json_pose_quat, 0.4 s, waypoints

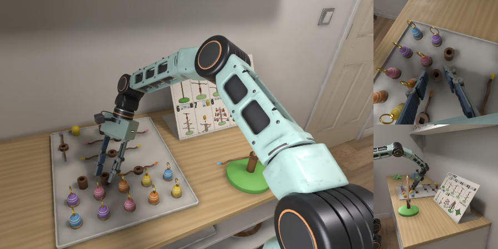R 571 197 807, -32 44 -84, 81 58 -1, 44. Base. Camera -60 279 1424, 72 -41 -57, -45 -89 7
{"arm": {"position": [0.571, 0.197, 0.807], "rotation": [0.253, -0.439, -0.853, -0.125], "gripper": 0.044}, "base": [0.000, 0.000, 0.000]}

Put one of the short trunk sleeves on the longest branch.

{"arm": {"position": [0.570, 0.197, 0.801], "rotation": [0.248, -0.440, -0.854, -0.126]}}
